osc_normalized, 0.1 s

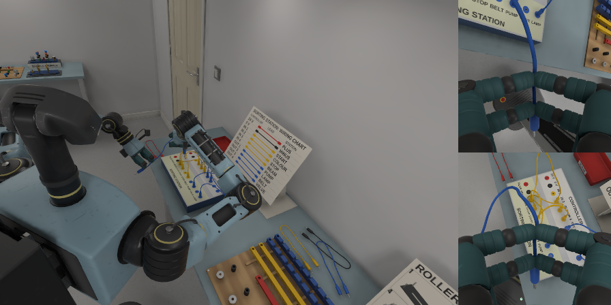R 541 16 310, 53 38 -76, 58 -82 0, 0, tips 19 -5 109, 19 6 109, -19 6 108, -19 -6 108. L 424 101 230, 14 -57 -81, -43 -77 47, 0, tips 19 5 109, 19 -6 109, -19 -6 108, -19 6 108. Base. Camera -163 -434 862, 77 27 -58, 39 -92 9

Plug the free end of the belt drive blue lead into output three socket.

[-0.018, -0.120, -0.026, 0.057, -0.050, 0.033, 1.00, 0.000, 0.000, 0.000, 0.000, -0.006, -0.003, 0.000, 0.000, 0.000, 0.000, 0.000, 0.000, 0.048, -0.019, -0.020, -0.093, -0.062, -0.014, 1.00, 0.000, 0.000, 0.000, 0.000, 0.000, 0.000, 0.000, 0.000, 0.000, 0.000, 0.000, 0.000, 0.000, 0.000, 0.000]
